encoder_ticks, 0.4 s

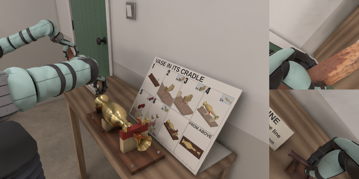R joints 96 8 -85 58 79 -89 117, 602 89 50, -1 0 -100, 97 -23 -1, 6, tips 12 30 105, 17 48 106, 4 49 105. L joints 57 68 -25 94 95 -90 44, 597 332 192, 0 0 -100, -97 23 0, 31, tips 12 -17 105, 18 -61 105, 3 -62 105. Torso joints 204. Base. Camera 37 -696 522, 66 62 -44, 68 -73 0
3143,2144,1083,2704,2945,1034,3381,6,12,30,105,17,48,106,4,49,105,2699,2822,1767,3118,3135,1024,2545,31,12,-17,105,18,-61,105,3,-62,105,204,0,0,2048

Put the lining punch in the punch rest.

3139,2141,1079,2703,2936,1039,3387,0,14,42,100,17,40,102,4,44,104,2700,2822,1768,3118,3136,1024,2545,16,15,-47,95,17,-42,100,4,-52,102,204,0,0,2048
